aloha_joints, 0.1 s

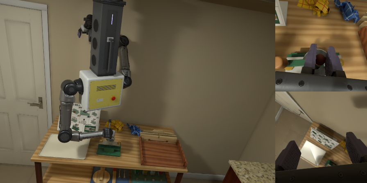R joints 142 14 -85 78 -75 99 58, 450 -10 997, 58 5 -81, 14 -99 4, 94. L joints -9 12 -109 104 -64 -72 -109, -25 -124 227, 61 -56 -55, -68 -73 0, 21. Torso joints 774. Base. Camera -1229 585 1315, 72 -56 -42, -55 -82 16
[-0.151, 0.210, -1.895, 1.811, -1.124, -1.262, -1.902, 0.22, 2.481, 0.244, -1.486, 1.357, -1.304, 1.736, 1.019, 1.00, 0.774, 0.000, 0.000, 0.000]

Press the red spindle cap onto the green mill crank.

[-0.137, 0.204, -1.909, 1.790, -1.118, -1.265, -1.877, 0.00, 2.481, 0.244, -1.486, 1.358, -1.304, 1.737, 1.019, 1.00, 0.774, 0.000, 0.000, 0.000]
